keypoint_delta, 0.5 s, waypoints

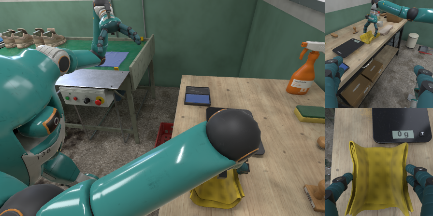R 120 397 278, 13 90 42, 98 -6 -16, 100, tips 0 -58 146, 12 58 148, -12 60 148. L -171 223 695, 40 45 -80, -91 10 -40, 126, tips 0 75 145, 12 -74 147, -12 -74 147. Camera 464, -2 61 79, 100 3 0

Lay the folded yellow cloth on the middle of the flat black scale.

R501500499507499499492500501t500505500i500497499m500496500 L500500500
